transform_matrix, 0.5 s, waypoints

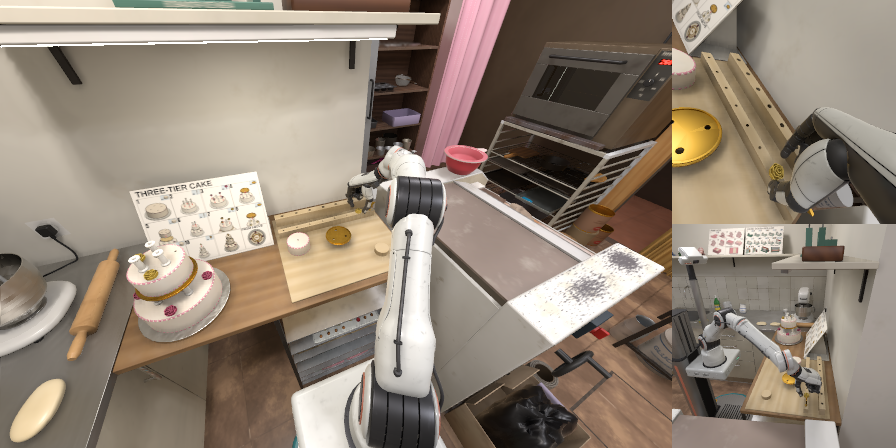R 746 -254 983, 0 0 -100, 86 50 0, 25, tips 21 34 177, 22 100 178, 9 62 105, -14 57 94, -30 56 85. Base. Camera 21 125 1599, 70 -26 -66, -35 -94 0
matrix: -0.503 0.864 -0.001 0.746 0.864 0.503 0.005 -0.254 0.004 0.002 -1.000 0.983; gripper: 0.025; thumb: 0.021 0.034 0.177; index: 0.022 0.100 0.178; middle: 0.009 0.062 0.105; ring: -0.014 0.057 0.094; little: -0.030 0.056 0.085
base: 0.000 0.000 0.000

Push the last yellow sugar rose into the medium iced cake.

matrix: -0.503 0.864 0.002 0.746 0.864 0.503 0.003 -0.254 0.002 0.003 -1.000 0.967; index: 0.021 0.099 0.177; little: -0.030 0.056 0.084
